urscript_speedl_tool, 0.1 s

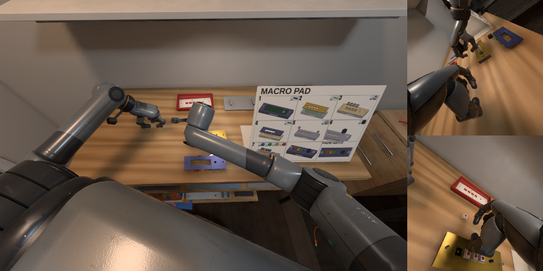R -15 553 426, -1 100 2, 10 -2 99, 9, tips 17 28 108, 26 64 109, 6 43 75, -13 40 67. L -217 546 415, 0 100 0, -97 0 -25, 10, tips 17 -28 107, 26 -65 109, 6 -43 74, -13 -40 66. Head 22 56. Camera 595, 0 83 56, 100 0 0

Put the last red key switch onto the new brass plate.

speedl(in_tool([0.045, 0.074, 0.017, 0.00, 0.00, 0.00]), a=5) # right
rq_move(231) # right
set_thumb([0.000, 0.000, 0.000]) # right
set_index([0.000, 0.000, 0.000]) # right
set_middle([0.000, 0.000, 0.000]) # right
set_ring([0.000, 0.000, 0.000]) # right
speedl(in_tool([0.000, 0.000, 0.000, 0.00, 0.00, 0.00]), a=5) # left
rq_move(228) # left
set_thumb([0.000, 0.000, 0.000]) # left
set_index([0.000, 0.000, 0.000]) # left
set_middle([0.000, 0.000, 0.000]) # left
set_ring([0.000, 0.000, 0.000]) # left
set_head([0.00, 0.00])
